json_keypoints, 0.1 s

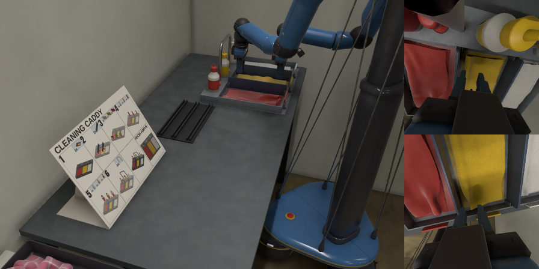R 389 53 918, 7 -8 -99, 65 -75 11, 27. L 537 182 919, 7 -8 -99, 66 -75 10, 27. Base. Camera -888 1228 1708, 72 -42 -56, -50 -87 0
{"right": {"points": [379.6, 62.0, 1037.7, 373.1, 70.4, 915.8, 404.0, 34.9, 920.9]}, "left": {"points": [528.4, 190.8, 1038.6, 552.5, 164.0, 921.7, 521.3, 199.5, 916.8]}, "base": [0.0, 0.0, 0.000]}

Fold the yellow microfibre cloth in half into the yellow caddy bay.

{"right": {"points": [379.5, 63.5, 1049.4, 372.9, 71.9, 927.5, 403.8, 36.3, 932.6]}, "left": {"points": [528.1, 191.1, 1050.3, 551.8, 164.5, 933.3, 520.7, 200.0, 928.6]}, "base": [0.1, -0.1, 0.000]}
